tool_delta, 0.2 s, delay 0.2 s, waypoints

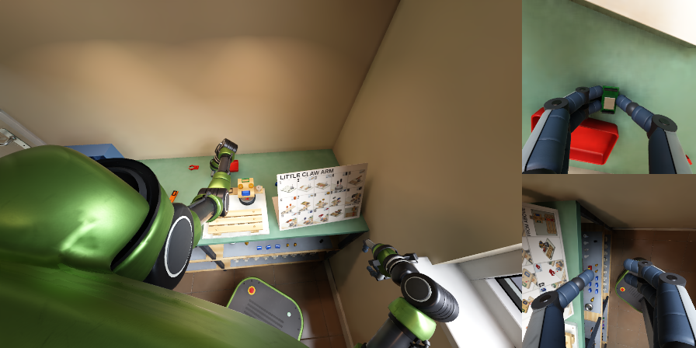R 385 673 137, 13 97 22, 21 19 -96, 41, tips 0 -30 145, 12 28 147, -12 29 147. L -233 838 618, 0 100 0, -96 0 -30, 18, tips 0 18 145, 12 -16 146, -12 -17 146. Base. Camera 1655, 0 79 61, 100 0 0

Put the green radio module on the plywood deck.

R500501500500500501499t500501500i500500500m500501500 L500500482500500500485t500493498i500506498m500505498 B500500500
